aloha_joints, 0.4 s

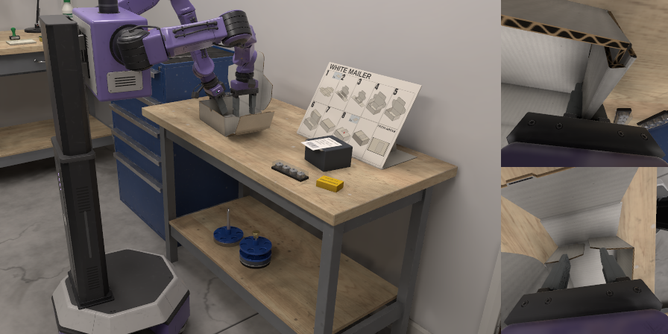R joints 105 16 57 87 -52 -74 -8, 515 -46 88, 1 0 -100, -100 -2 -1, 56. L joints 126 -12 4 109 16 9 -5, 529 182 29, 42 2 -91, -4 100 0, 13. Torso joints 770. Base. Camera -316 -1701 670, 42 81 -40, 89 -45 2
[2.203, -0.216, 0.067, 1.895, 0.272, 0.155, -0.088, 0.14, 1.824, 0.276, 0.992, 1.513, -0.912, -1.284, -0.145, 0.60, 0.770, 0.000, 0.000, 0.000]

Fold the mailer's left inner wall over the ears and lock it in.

[2.173, -0.232, 0.057, 1.870, 0.274, 0.154, -0.089, 0.10, 1.808, 0.271, 0.990, 1.497, -0.911, -1.282, -0.156, 0.60, 0.770, 0.000, 0.000, 0.000]
